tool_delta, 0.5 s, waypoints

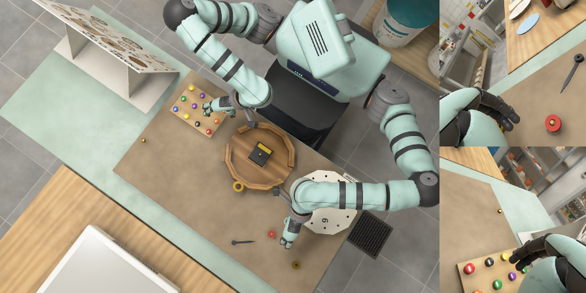R 17 1167 397, 1 100 0, -99 1 11, 61, tips 13 3 105, 17 76 105, 3 76 105. L 213 1212 42, 1 100 1, 20 -1 98, 37, tips 13 -14 105, 18 -64 105, 4 -64 105. Base. Camera 1289, 1 97 24, 100 -1 0

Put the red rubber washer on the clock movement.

R428608480499500459499t500500500i500500500m500499500 L536483510501501499501t500500500i500500500m500500500 B500500500
